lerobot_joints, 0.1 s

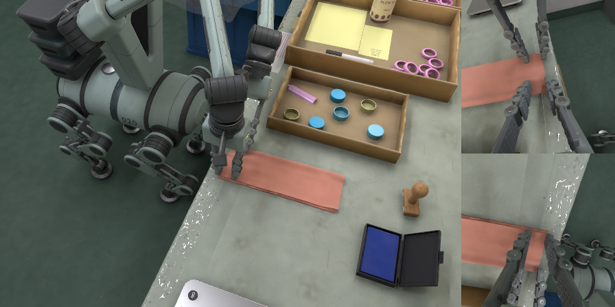R joints 124 -17 115 87 56 80 29, 544 -416 774, 0 0 -100, -100 0 0, 26. L joints 94 -5 -86 69 -74 49 -19, 543 -335 774, 2 -74 -67, -100 -3 0, 26. Torso joints 124. Camera 724 -878 1500, -21 56 -80, 94 35 0
{"right_j1.pos": 124.4, "right_j2.pos": -16.6, "right_j3.pos": 114.8, "right_j4.pos": 87.5, "right_j5.pos": 56.2, "right_j6.pos": 80.1, "right_j7.pos": 29.5, "right_grip.pos": 22, "left_j1.pos": 93.8, "left_j2.pos": -4.5, "left_j3.pos": -85.8, "left_j4.pos": 69.2, "left_j5.pos": -73.7, "left_j6.pos": 48.6, "left_j7.pos": -19.1, "left_grip.pos": 23, "t1.pos": 124.1}

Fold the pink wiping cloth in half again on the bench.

{"right_j1.pos": 124.0, "right_j2.pos": -16.5, "right_j3.pos": 115.0, "right_j4.pos": 87.6, "right_j5.pos": 56.5, "right_j6.pos": 79.7, "right_j7.pos": 29.4, "right_grip.pos": 23, "left_j1.pos": 93.5, "left_j2.pos": -4.8, "left_j3.pos": -86.1, "left_j4.pos": 68.8, "left_j5.pos": -73.8, "left_j6.pos": 48.6, "left_j7.pos": -19.3, "left_grip.pos": 23, "t1.pos": 124.0}
